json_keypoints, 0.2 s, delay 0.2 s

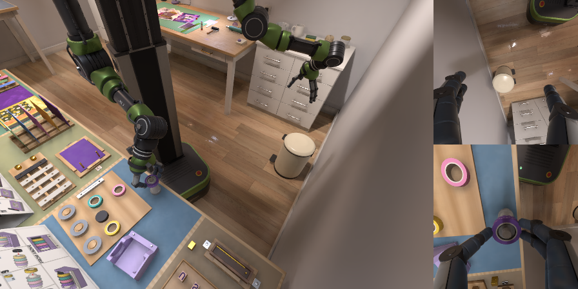R 431 -233 91, 0 2 -100, -28 96 2, 42, tips 0 -30 145, 12 29 146, -12 30 146. L 443 594 168, 0 0 -100, -100 0 0, 126, tips 0 75 145, 12 -74 147, -12 -74 147. Base. Camera 882 -278 761, -51 40 -76, 59 81 3
{"right": {"points": [431.6, -235.3, 210.6, 440.3, -262.3, 90.0, 422.6, -202.7, 91.4], "thumb": [0.0, -29.6, 144.6], "index": [11.5, 29.1, 146.0], "middle": [-11.5, 30.2, 146.2]}, "left": {"points": [442.9, 594.1, 288.4, 369.6, 593.8, 168.6, 515.7, 593.9, 168.3], "thumb": [0.0, 75.2, 145.4], "index": [11.5, -74.1, 146.5], "middle": [-11.5, -74.1, 146.5]}, "base": [0.0, 0.0, 0.000]}

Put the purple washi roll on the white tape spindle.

{"right": {"points": [431.4, -234.5, 199.0, 438.1, -254.8, 78.5, 424.6, -209.1, 79.5], "thumb": [0.0, -18.5, 141.6], "index": [11.5, 19.5, 144.1], "middle": [-11.5, 18.5, 143.4]}, "left": {"points": [442.8, 593.8, 288.5, 369.7, 593.6, 168.5, 515.8, 593.7, 168.4]}, "base": [0.2, 0.0, 0.000]}
